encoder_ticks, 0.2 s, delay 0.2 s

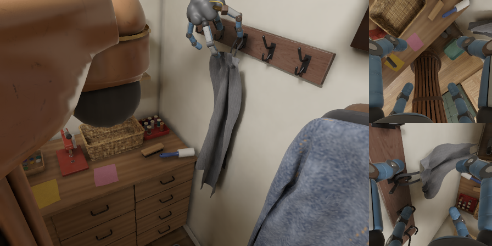R joints -51 92 61 121 89 80 18, 653 -383 793, 42 -43 -80, 10 90 -43, 136, tips 0 -79 179, 77 0 179, 0 77 179, -77 0 179. L joints 27 100 -85 94 -80 89 24, 698 14 644, 3 -8 -100, 71 -70 8, 131, tips 0 79 179, 72 0 179, 0 -72 179, -72 0 179. Torso joints 655. Camera -246 -443 1002, 82 14 -55, 22 -97 9
1462,3095,2744,3429,3062,2961,2255,136,0,-79,179,77,0,179,0,77,179,-77,0,179,2352,3186,1078,3122,1137,3062,2322,131,0,79,179,72,0,179,0,-72,179,-72,0,179,655

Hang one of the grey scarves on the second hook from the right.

1454,3069,2758,3440,3105,2928,2264,121,0,-74,179,71,0,178,0,71,178,-71,0,178,2300,3130,1011,3046,1064,2980,2488,101,0,66,179,60,0,178,0,-60,178,-60,0,177,655
